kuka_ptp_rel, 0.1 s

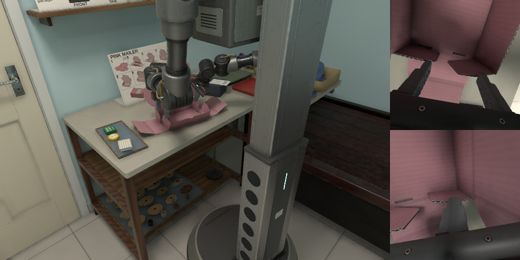R joints 19 15 -55 85 -9 -67 -29, 490 -97 76, 44 3 -90, 90 6 44, 0. L joints 9 -4 -9 84 -39 -94 -47, 446 135 89, 3 0 -100, -100 9 -3, 76. Torso joints 946. Base. Camera -575 685 676, 69 -50 -52, -60 -80 -3

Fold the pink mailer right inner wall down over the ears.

L: PTP_REL {A1 0.93, A2 0.15, A3 -0.31, A4 -1.37, A5 0.25, A6 0.61, A7 0.05}
L: GRIP(75.9)
